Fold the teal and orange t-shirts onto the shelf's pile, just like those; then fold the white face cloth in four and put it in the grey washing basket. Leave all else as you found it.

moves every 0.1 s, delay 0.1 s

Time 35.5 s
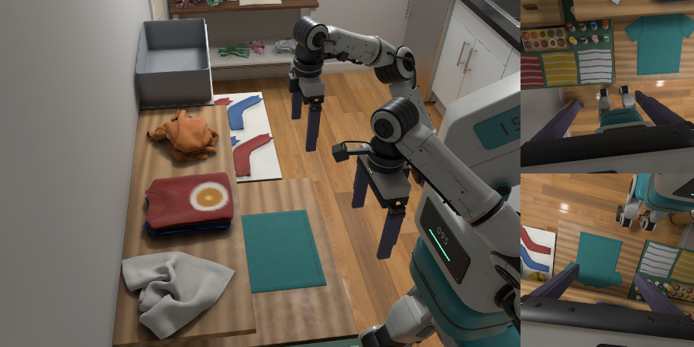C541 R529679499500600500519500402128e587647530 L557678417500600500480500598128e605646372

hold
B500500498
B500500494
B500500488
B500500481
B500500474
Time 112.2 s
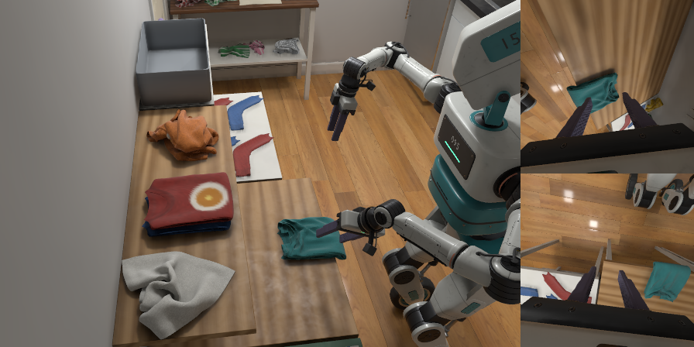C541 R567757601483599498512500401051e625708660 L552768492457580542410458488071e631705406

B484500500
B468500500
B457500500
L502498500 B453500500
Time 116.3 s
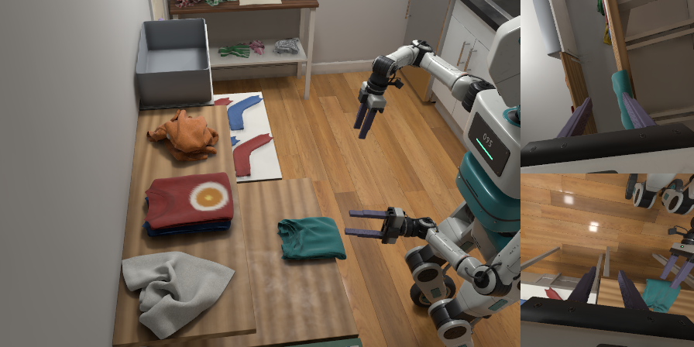C541 R592757604483599498512500401051e650708663 L577799528400494497494600495071e671784463

L512514491505492496500e510505509
L507508495502496497500
hold
L500500500500499500500
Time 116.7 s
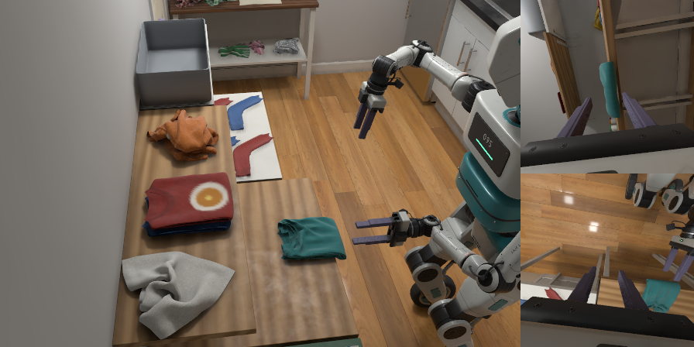C541 R592757604483599498512500401051e650708663 L581805524401500487500600500071e674785466

hold
hold
L498501500
L495502500
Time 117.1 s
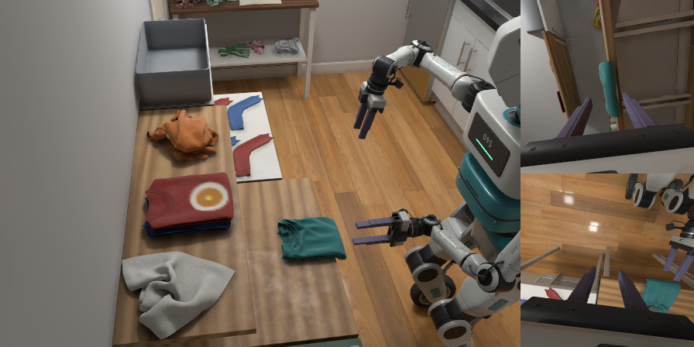C541 R592757604483599498512500401051e650708663 L581804525401500486500600500071e673785466

L490503499
L487504497500501500500
L485503497
L484503497
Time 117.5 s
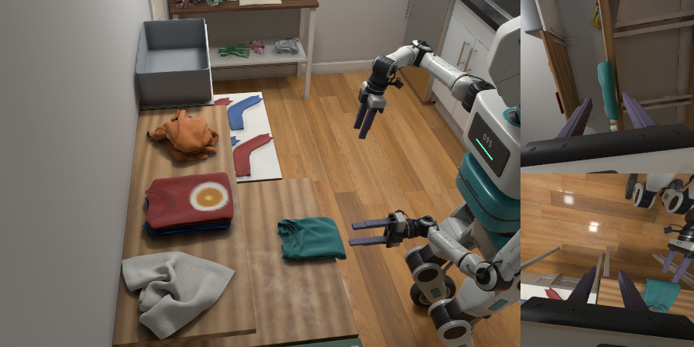C541 R592757604483599498512500401051e650708663 L577806524401500487500600501071e671785467

L484502497
L484502497
L484502498
L484501499
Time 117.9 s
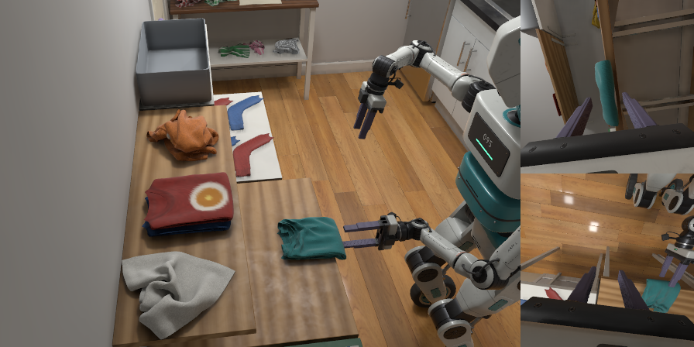C541 R592757604483599498512500401051e650708663 L569807523401500487500600501071e668783468

L484501498
L486501498
L490500499
L494499499
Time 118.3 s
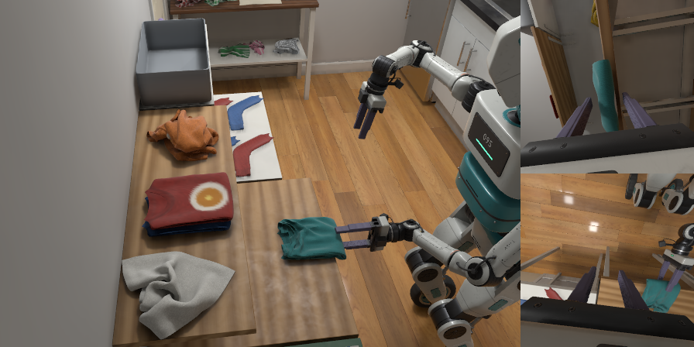C541 R592757604483599498512500401051e650708663 L562807522401500487500600501071e665782470

L497500500
hold
L500500500
hold
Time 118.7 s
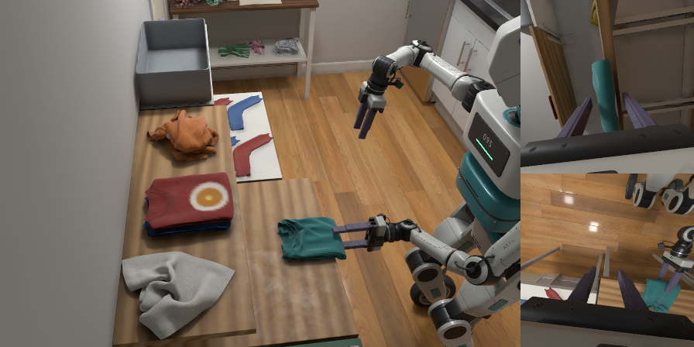C541 R592757604483599498512500401051e650708663 L562807522401500487500600501071e664782470

L500500500500500500495
hold
L500500500500500500495
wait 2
L500500500500500500495
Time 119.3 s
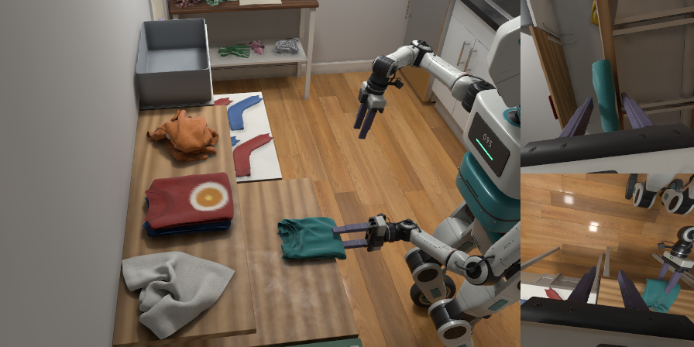C541 R592757604483599498512500401051e650708663 L562807522401500487500600501066e664782470

hold
L500500500500500500495
hold
L500500500500500500495
hold
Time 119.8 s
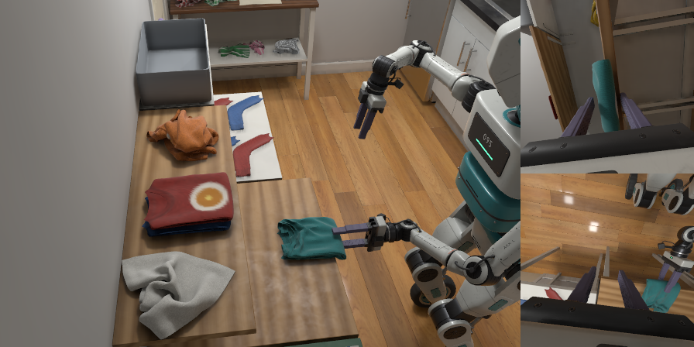C541 R592757604483599498512500401051e650708663 L562807522401500487500600501056e664782470

L500500500500500500495
hold
L500500500500500500495
hold
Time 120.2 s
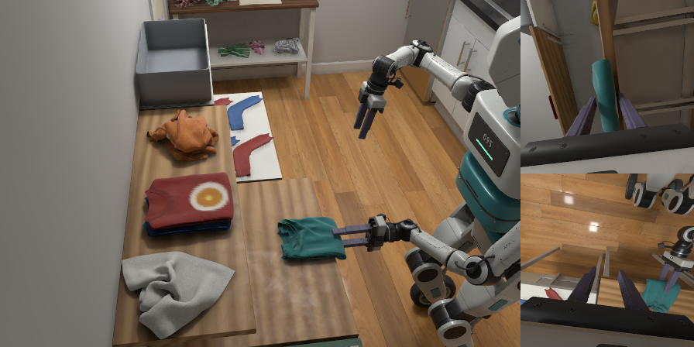C541 R592757604483599498512500401051e650708663 L562807522401500487500600501046e664782470

L500500500500500500495
hold
L500500500500500500497
hold
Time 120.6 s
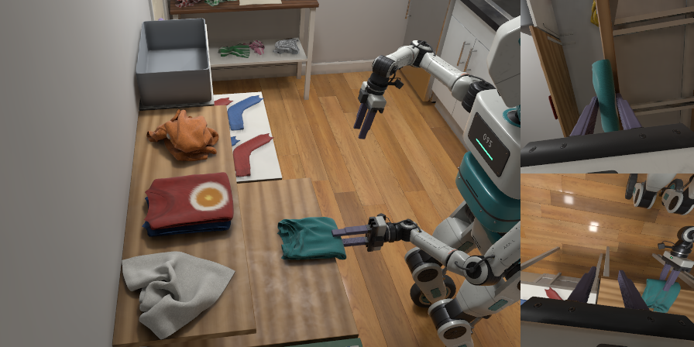C541 R592757604483599498512500401051e650708663 L562807522401500487500600501038e664782470

hold
L500500500500500500495
hold
L500500500500500500495
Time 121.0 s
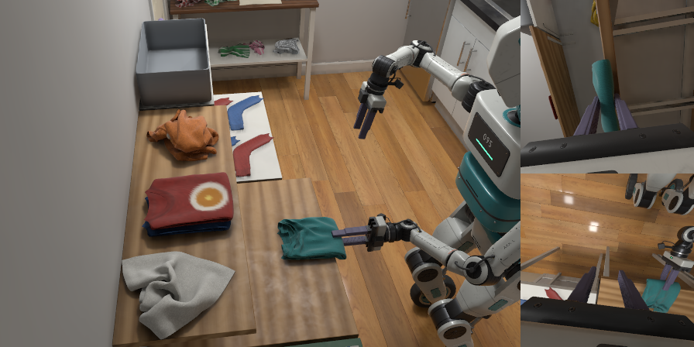C541 R592757604483599498512500401051e650708663 L562807522401500487500600501028e664782470

hold
L500500500500500500495
hold
L500500500500500500496
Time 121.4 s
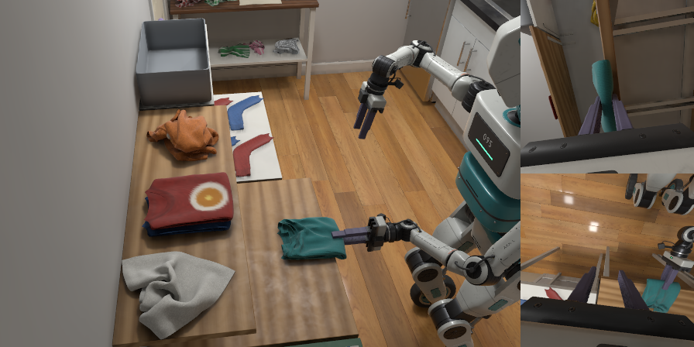C541 R592757604483599498512500401051e650708663 L562807522401500487500600501023e664782470

hold
L500500500500500500495
hold
L500500500500500500495
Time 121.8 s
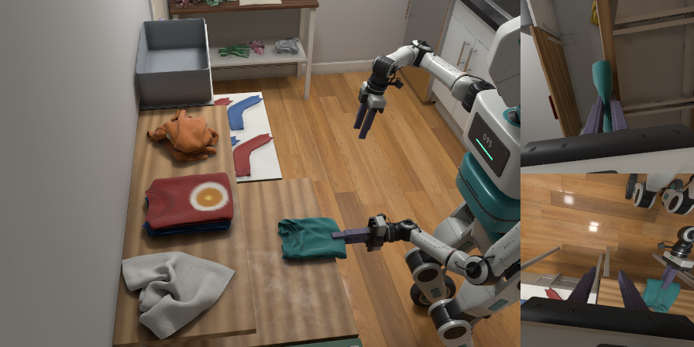C541 R592757604483599498512500401051e650708663 L562807522401500487500600501015e664782470

hold
L500500500500500500497
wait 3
L500498500500500499497
L500494500501500497500
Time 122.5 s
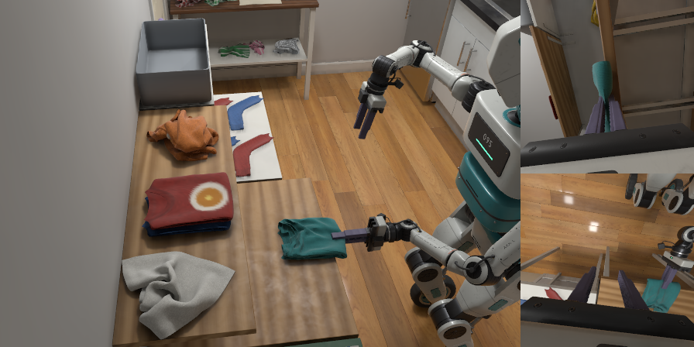C541 R592757604483599498512500401051e650708663 L562807522401500487500600501009e664782470

L500488500501500494500
L500483501501500492500e497498491
L499482500501499490500
L499483499502499489500
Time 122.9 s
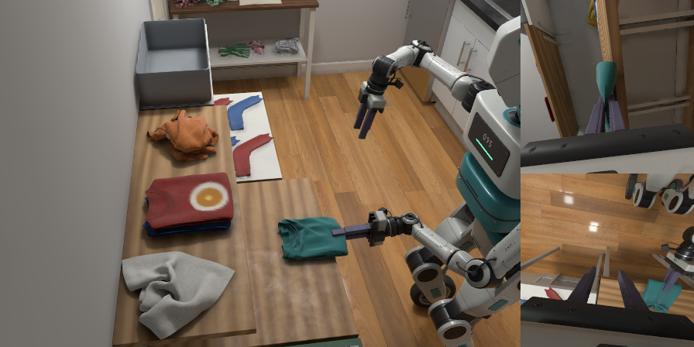C541 R592757604483599498512500401051e650708663 L562801522401511487510599502009e663781466

L498484499502500489500
L497484499501500489500
L496485499501500489500
L497486500502500489500
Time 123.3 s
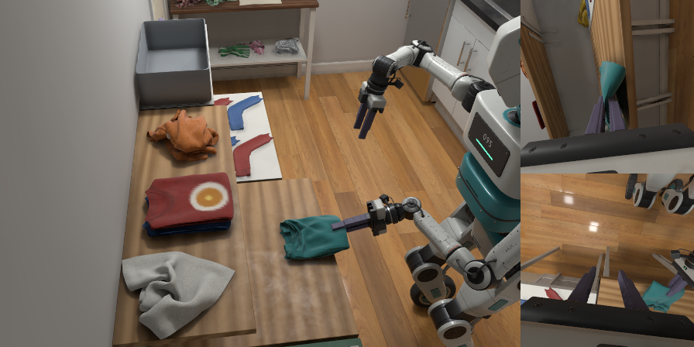C541 R592757604483599498512500401051e650708663 L561794522405528487528596504009e661780466

L497486500502500489500
L497485500502500488500
L496484500501500488500
L496484500501500488500
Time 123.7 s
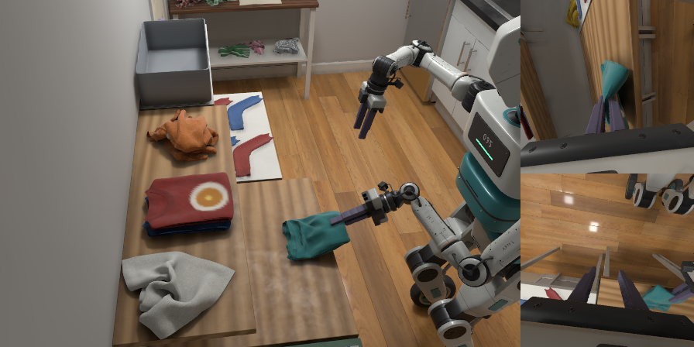C541 R592757604483599498512500401051e650708663 L559788522411545489545589507009e655776468

L495484499502499488500
L494483498502499489500
L493483498502500489500
L493483498501500488500
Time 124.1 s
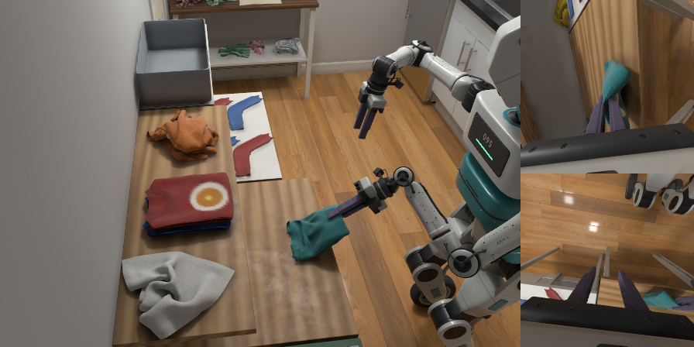C541 R592757604483599498512500401051e650708663 L557780521421560489560580509009e647771473

L493482498501500488500
L494482498502500488500
L494482497502500488500
L495481497502500488500
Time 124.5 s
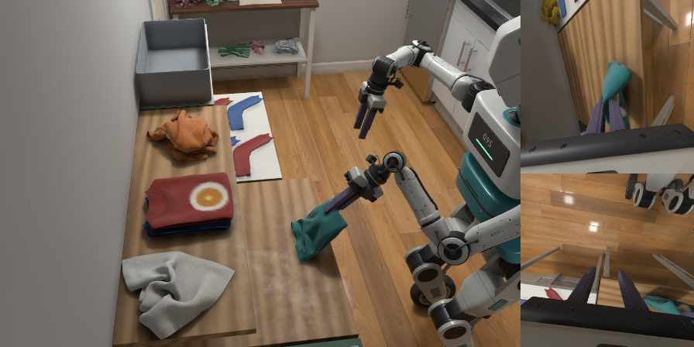C541 R592757604483599498512500401051e650708663 L554773520434574491574567511009e638761479

L496481497501500489500
L496481498501500489500
L496480497502500488500
L496480495502500488500e482464502
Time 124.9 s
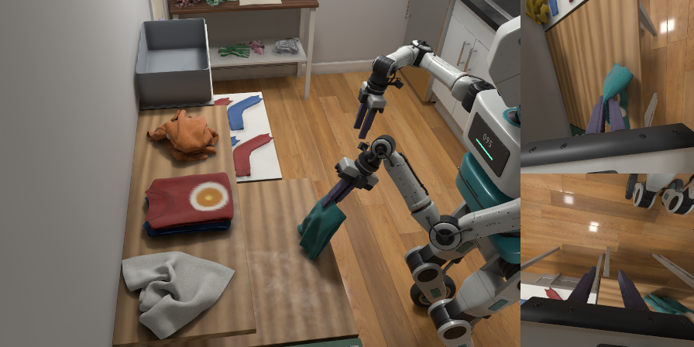C541 R592757604483599498512500401051e650708663 L552764519448585493584552512009e630748484

L496480495501500489500e483462498
L496479495501499489500e485459498
L497480496502500489500e488460499
L497481496502500490500e492462499
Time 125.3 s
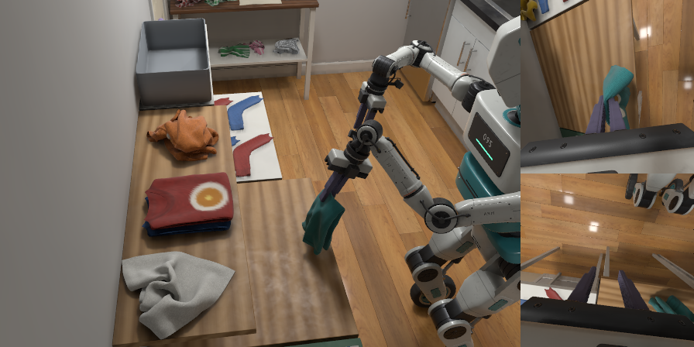C541 R592757604483599498512500401051e650708663 L551755517465593495592536513009e624730483

L498486497501500493500e494469500
L499490498501500496500e497481501
Le499492499
L500499500
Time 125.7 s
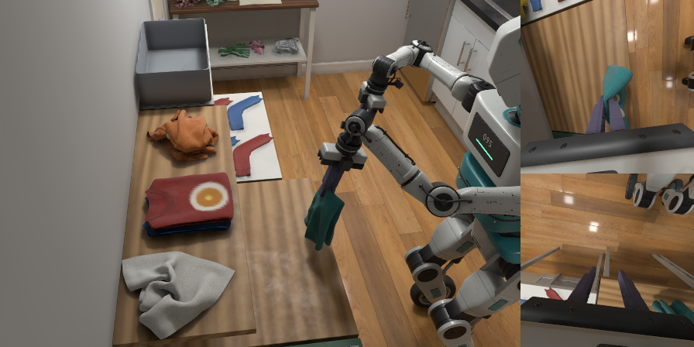C541 R592757604483599498512500401051e650707663 L550750516474597497596526514009e622721483

L500500500500500500500
hold
hold
hold
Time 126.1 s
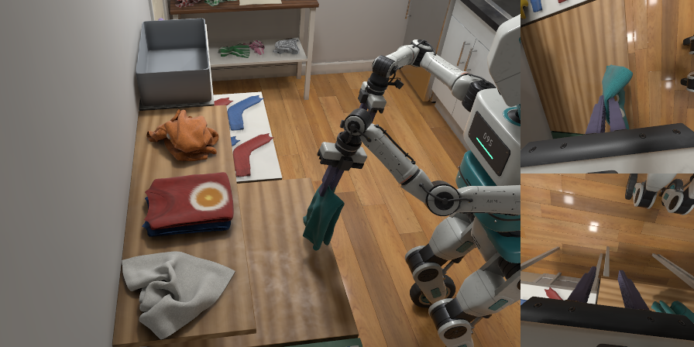C541 R592757604483599498512500401051e650707663 L550750516474597497596526514009e622721483

hold
hold
hold
hold
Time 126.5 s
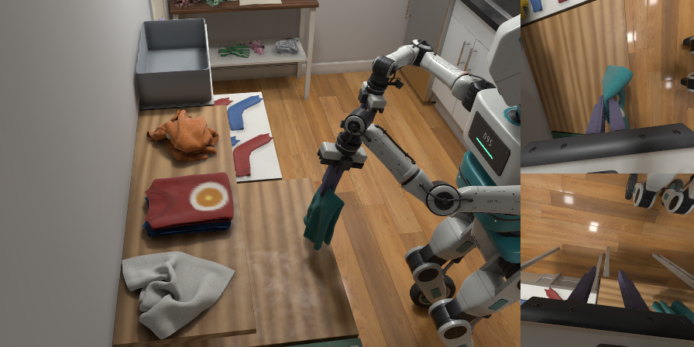C541 R592757604483599498512500401051e650707663 L550750516474596497595526514009e622721483

hold
hold
hold
hold
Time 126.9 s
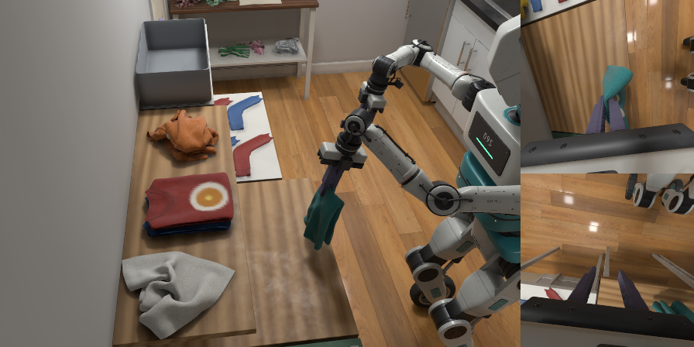C541 R592757604483599498512500401051e650707663 L550750516474596497595526514009e622721483

hold
hold
hold
L500500499501498500500
L501500498501496500500
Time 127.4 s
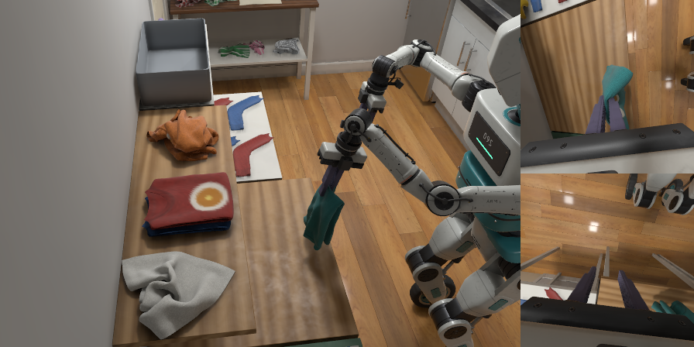C541 R592757604483599498512500401051e650707663 L550750516474596497595526515009e622721483

L502499496502493500500e499500493
L502499496503490501500e499500487
L502498495503488501500e500500488
L503498495504487501500e499501492
